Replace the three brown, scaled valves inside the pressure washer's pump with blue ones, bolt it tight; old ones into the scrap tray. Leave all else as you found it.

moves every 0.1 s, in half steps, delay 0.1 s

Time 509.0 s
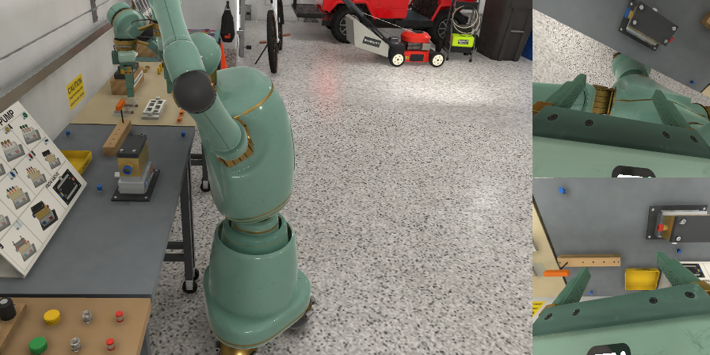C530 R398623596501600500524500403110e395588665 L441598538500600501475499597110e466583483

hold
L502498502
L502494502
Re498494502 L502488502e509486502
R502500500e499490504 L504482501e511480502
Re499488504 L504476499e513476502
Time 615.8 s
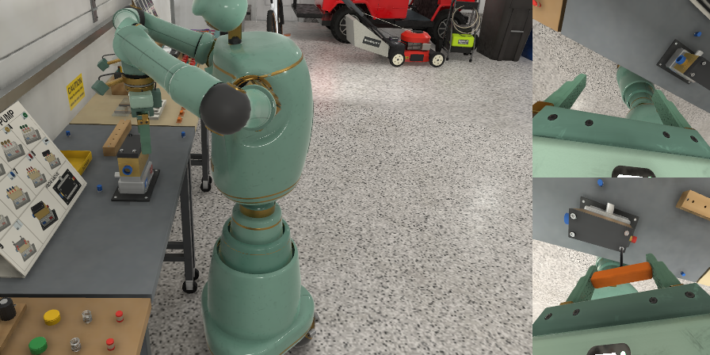C530 R413627562500600500446500584079e395575632 L434617489500600501470499595110e486576440

R500504502500508500500
hold
R500504500500498500500
R500502502500492500500
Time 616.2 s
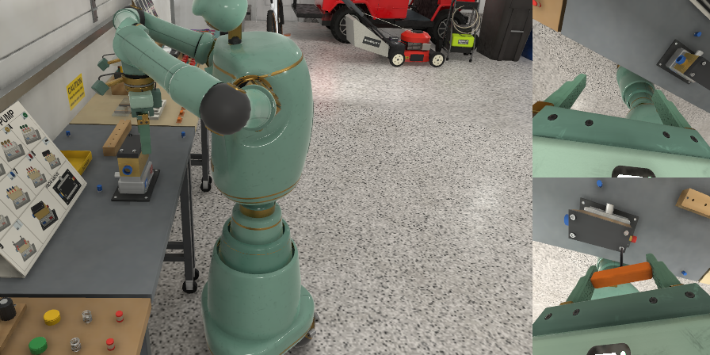C530 R413627562500600500449500586079e395575632 L434617489500600501470499595110e486576440

R502504502
R502504500500502500500
R500504498502506500500
R502504498502506500500
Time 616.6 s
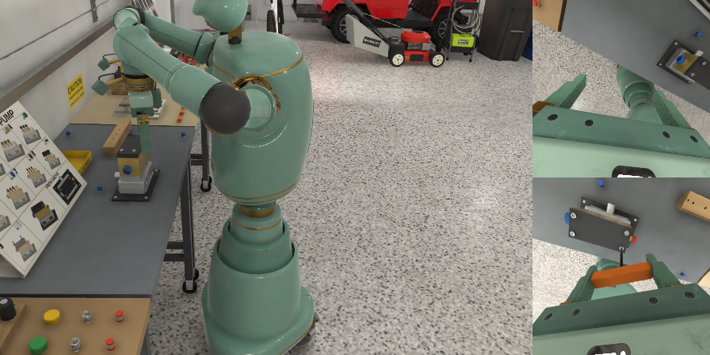C530 R413627562499600500447500585079e395575632 L434617489500600501470499595110e486576440

R500502500500500500500
R500504502498494500500
R500504502498494500500
R500504500500498500500
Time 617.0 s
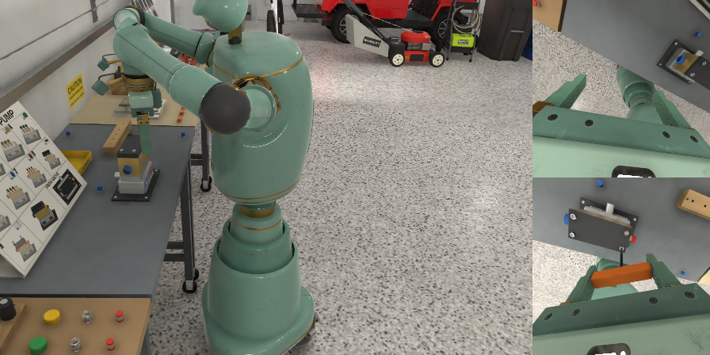C530 R413627562499600500447500585079e395575632 L434617489500600501470499595110e486576440

R498502500502504500500
R500504502500506500500
hold
R500504502500496500500
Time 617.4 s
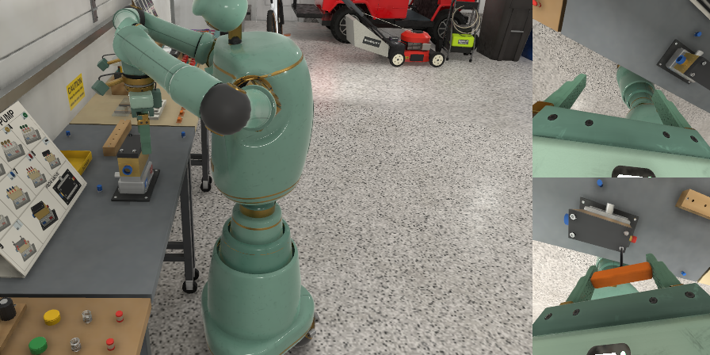C530 R413627562500600500448500586079e395575632 L434617488500600501470499595110e486576440

R500502502502492500500
R500504502502496500500
R502504502500504500500
R504504501500508500500
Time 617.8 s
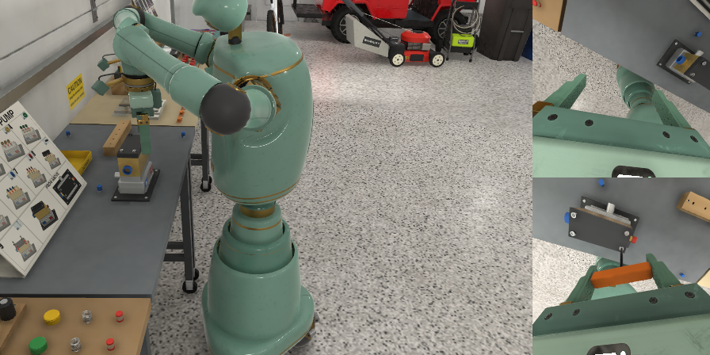C530 R413627562500600500446500584079e395575632 L434617488500600501470499595110e486576440

hold
R504504499502498500500
R504504497502492500500
hold
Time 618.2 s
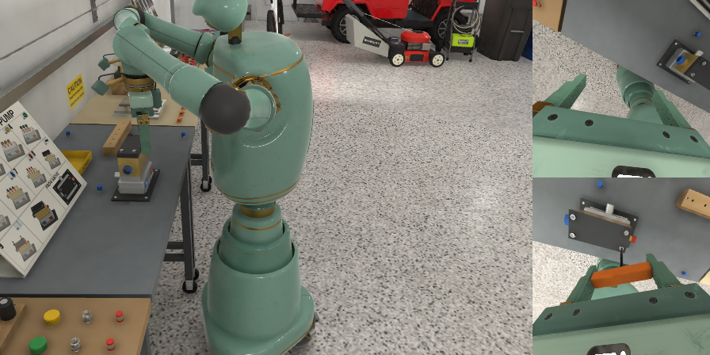C530 R413627562499600500448499585079e395575632 L434617489500600501470499595110e486576440

R500504500500502498500
R500502500498506498500
R498502498500506498500
R498504498500500498500
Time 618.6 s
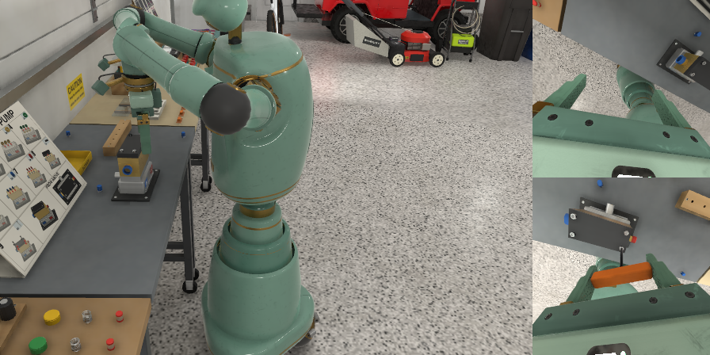C530 R413627562499600500448499585079e395575632 L434617489500600501470499595110e486576440

R498504502498494500500
R500504502498492502500
R500504500500500502500
R496502503500506500500
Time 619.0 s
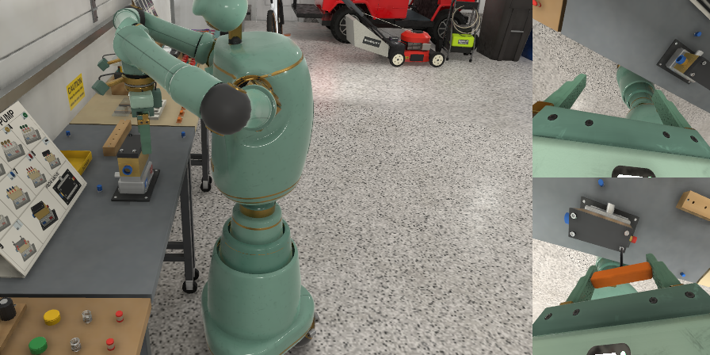C530 R413627562500600500446500584079e395575632 L435617489500600501470499595110e486576440

R498504502500506500500
R501504504500500502500
R501504504500494502500
R500502502502494500500
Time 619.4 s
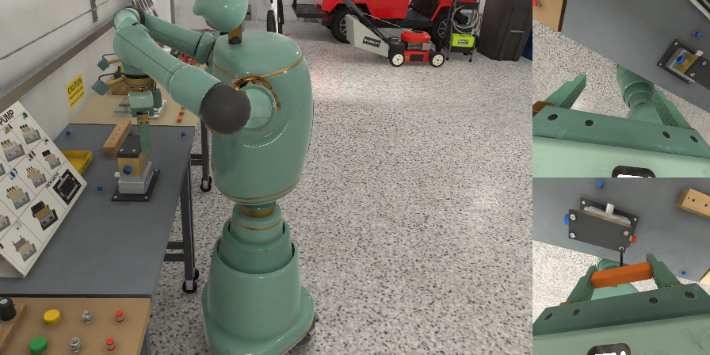C530 R413627562500600499448500585079e395575633 L434617489500600501470499595110e486576440

R503504504502498500500
R504504501502504502500
R502504502502506500500
hold
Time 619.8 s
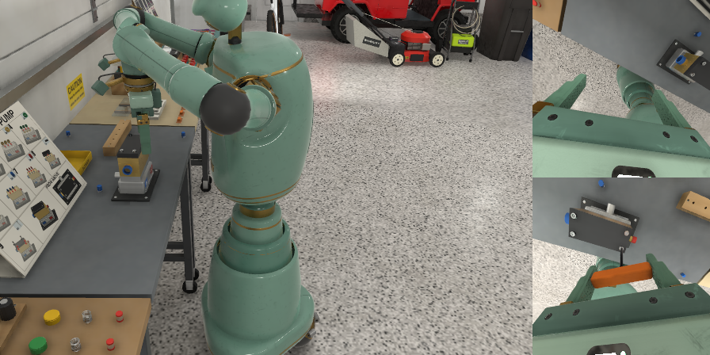C530 R413627562499600499447500585079e395575632 L434617489500600501470499595110e486576440

hold
hold
R502504502502484500500
R503504504502472500500
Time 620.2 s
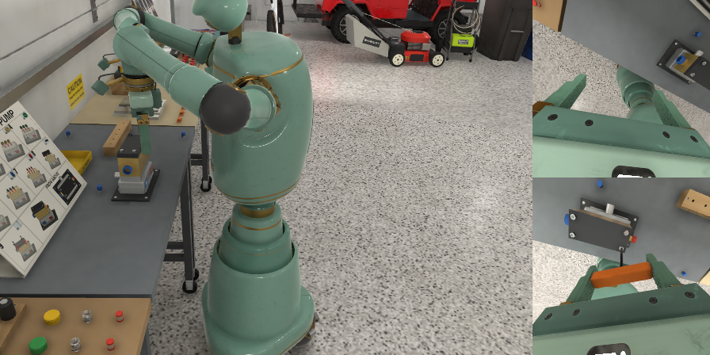C530 R413627562499600499448500586079e395575632 L434617489500600501470499595110e486576440

R503504504502480500500
hold
hold
R500504502502494498500
